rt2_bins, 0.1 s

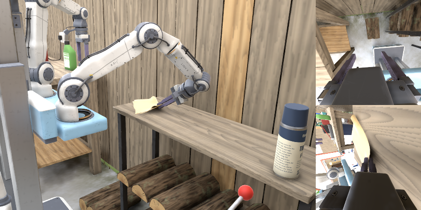R 686 -187 30, -23 79 -56, 4 -57 -82, 3. L 570 339 184, 0 0 -100, 0 -100 0, 80. Camera -115 -1121 421, 61 73 -30, 77 -64 1

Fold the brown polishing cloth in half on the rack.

0 128 112 128 129 128 128 238 128 128 128 128 128 128 0
